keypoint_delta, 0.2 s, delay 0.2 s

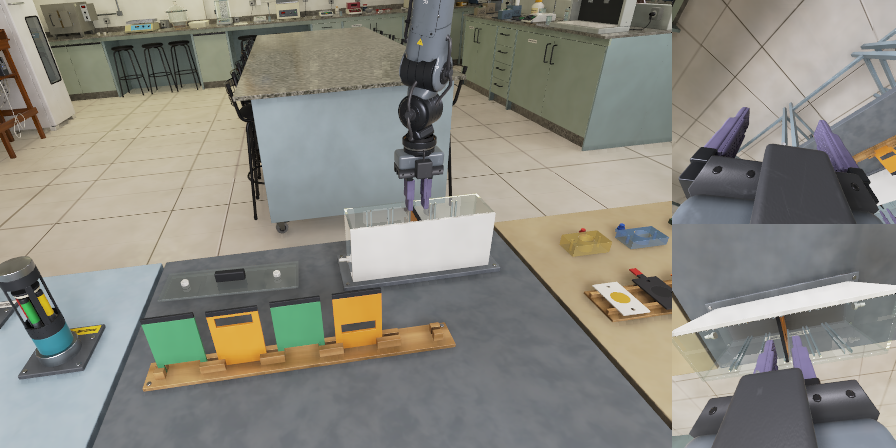R 153 440 827, 0 100 0, -99 0 -11, 24. L 219 284 -22, 0 100 0, -70 0 71, 94. Base. Camera 1415, -3 50 86, 100 7 0

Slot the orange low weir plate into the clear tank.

R472481451505500488493499512 L500500500 B500500500
